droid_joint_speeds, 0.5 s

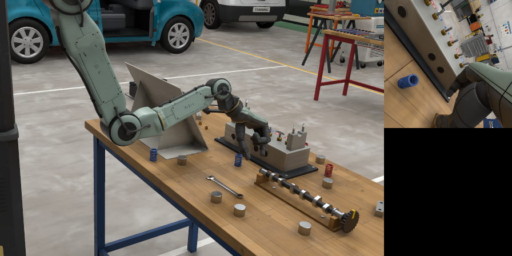R joints -6 16 94 -18 -70 -13, 695 -7 942, 8 -42 -91, 98 18 0, 29, tips 19 23 148, 20 89 150, 8 52 90, -13 48 80. Torso joints 740. Base. Camera -132 -1195 1549, 41 84 -35, 91 -42 7

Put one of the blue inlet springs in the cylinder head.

[-0.27, 0.00, -0.04, -0.18, -0.05, 0.27, 0.75, 0.000, 0.000, 0.000, 0.000, 0.000, 0.000, 0.000, 0.000, 0.000, 0.000, 0.000, 0.000, 0.000, 0.000, 0.000, 0.000]
